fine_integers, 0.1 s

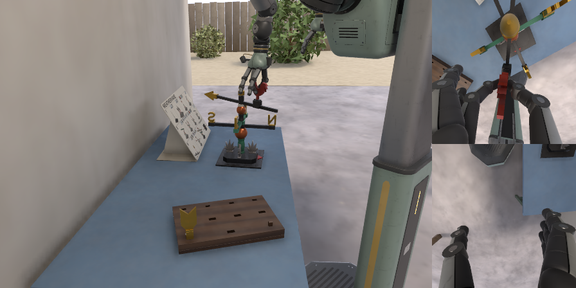R 459 -372 453, 0 0 -100, 76 65 0, 126, tips 0 -75 145, 23 74 147, 0 74 147, -23 74 147. L 444 69 331, -1 9 -100, 5 -99 -9, 3, tips 0 12 144, 23 -78 145, 0 -9 147, -23 -78 145. Base. Camera -438 1051 609, 71 -60 -36, -65 -76 -2
45930,-37246,45288,-13230,-28491,24,12610,0,-7532,14508,2303,7365,14673,0,7365,14673,-2303,7366,14673,44422,6936,33088,-30488,-809,190,321,0,1174,14440,2303,-7777,14480,0,-918,14665,-2303,-7811,14474,0,0,0

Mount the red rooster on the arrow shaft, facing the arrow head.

45946,-37228,45287,-13232,-28494,40,12610,0,-7528,14510,2303,7360,14675,0,7360,14675,-2303,7360,14675,44420,7548,33058,-30484,136,159,0,0,-585,13602,2303,-7815,14464,0,1978,12969,-2303,-7816,14469,-6,-13,-1
